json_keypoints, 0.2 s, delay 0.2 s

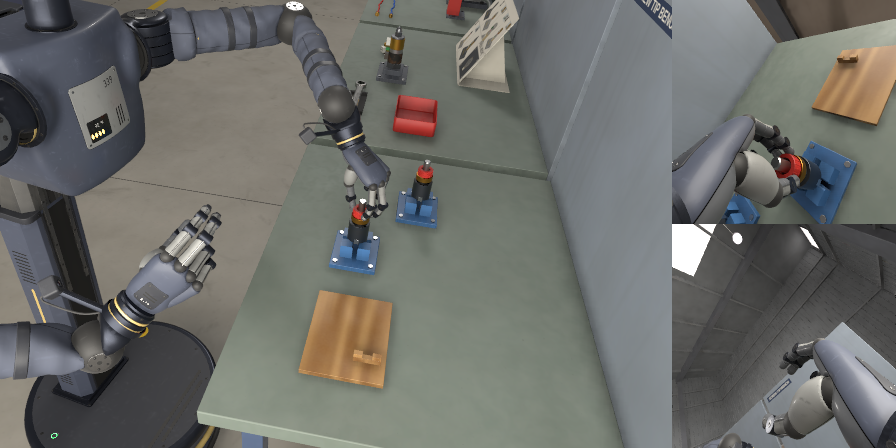R 429 -204 304, 10 95 30, 68 -28 67, 62, tips 15 8 124, 23 85 125, 6 85 125, -10 40 66, -22 39 59. L 586 165 126, 0 0 -100, -92 39 0, 25, tips 15 -26 124, 24 -65 126, 5 -67 125, -10 -40 59, -21 -40 54. Base. Camera 774 -728 797, -20 76 -62, 94 32 8
{"right": {"points": [416.4, -317.6, 268.6, 400.6, -191.9, 276.4, 456.7, -215.4, 332.0], "thumb": [15.2, 7.9, 124.4], "index": [23.3, 85.1, 125.2], "middle": [6.2, 85.4, 125.5], "ring": [-9.8, 40.5, 65.7], "little": [-21.7, 39.4, 59.2]}, "left": {"points": [586.5, 165.3, 246.0, 565.7, 174.1, 126.1, 606.9, 156.7, 126.0], "thumb": [15.1, -26.1, 124.1], "index": [24.4, -64.6, 125.5], "middle": [5.2, -67.1, 125.3], "ring": [-9.6, -40.1, 59.4], "little": [-21.3, -40.0, 53.6]}, "base": [0.0, 0.0, 0.000]}

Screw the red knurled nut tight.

{"right": {"points": [416.3, -317.4, 268.7, 400.5, -191.8, 276.5, 456.6, -215.2, 332.0], "thumb": [15.3, 7.7, 124.4], "index": [23.3, 85.3, 125.2], "middle": [6.1, 86.0, 125.5], "ring": [-9.9, 40.4, 65.8], "little": [-21.5, 39.4, 59.2]}, "left": {"points": [585.7, 166.1, 246.8, 576.1, 178.6, 126.9, 594.7, 154.7, 126.7], "thumb": [19.3, -60.5, 109.9], "index": [21.1, -47.1, 119.0], "middle": [5.3, -49.9, 117.9], "ring": [-9.7, -41.1, 56.8], "little": [-21.4, -41.4, 51.6]}}
